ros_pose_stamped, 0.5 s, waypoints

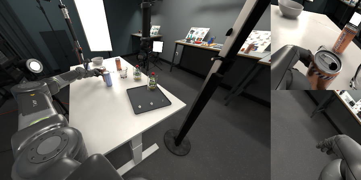R 355 -428 301, 0 0 -100, 100 0 0, 96, tips 15 -12 123, 21 106 124, 4 106 125, -13 107 122, -28 104 102. L 468 755 74, 74 -35 -58, -42 -91 0, 45, tips 15 -15 124, 24 -74 125, 6 -76 125, -10 -42 56, -22 -41 51. Base. Head 39 36. Camera 91 57 462, 59 52 -62, 63 -77 -4
right_pose: {position: {x: 0.3547, y: -0.4284, z: 0.3005}, orientation: {x: -0.707, y: -0.707, z: 0.000, w: 0.001}}
right_gripper: {position: 0.0960}
right_thumb: {thumb_x: 0.0149, thumb_y: -0.0120, thumb_z: 0.1231}
right_index: {index_x: 0.0211, index_y: 0.1056, index_z: 0.1242}
right_middle: {middle_x: 0.0039, middle_y: 0.1063, middle_z: 0.1253}
right_ring: {ring_x: -0.0126, ring_y: 0.1067, ring_z: 0.1216}
right_little: {little_x: -0.0282, little_y: 0.1044, little_z: 0.1022}
left_pose: {position: {x: 0.4681, y: 0.7549, z: 0.0743}, orientation: {x: 0.868, y: -0.193, z: 0.447, w: 0.100}}
left_gripper: {position: 0.0449}
left_thumb: {thumb_x: 0.0154, thumb_y: -0.0150, thumb_z: 0.1244}
left_index: {index_x: 0.0242, index_y: -0.0738, index_z: 0.1250}
left_middle: {middle_x: 0.0060, middle_y: -0.0761, middle_z: 0.1250}
left_ring: {ring_x: -0.0101, ring_y: -0.0424, ring_z: 0.0561}
left_little: {little_x: -0.0217, little_y: -0.0414, little_z: 0.0512}
base: {forward: 0.0000, left: 0.0000, turn_left: 0.000}
head: {pan: 0.689, tilt: 0.623}

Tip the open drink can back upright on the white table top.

right_pose: {position: {x: 0.3545, y: -0.4284, z: 0.3006}, orientation: {x: -0.707, y: -0.707, z: 0.000, w: 0.001}}
left_pose: {position: {x: 0.4682, y: 0.7548, z: 0.0745}, orientation: {x: 0.867, y: -0.193, z: 0.448, w: 0.100}}
left_gripper: {position: 0.0588}
left_thumb: {thumb_x: 0.0155, thumb_y: -0.0082, thumb_z: 0.1244}
left_index: {index_x: 0.0241, index_y: -0.0816, index_z: 0.1251}
left_middle: {middle_x: 0.0060, middle_y: -0.0829, middle_z: 0.1251}
left_ring: {ring_x: -0.0101, ring_y: -0.0394, ring_z: 0.0591}
left_little: {little_x: -0.0217, little_y: -0.0404, little_z: 0.0552}
head: {pan: 0.687, tilt: 0.621}
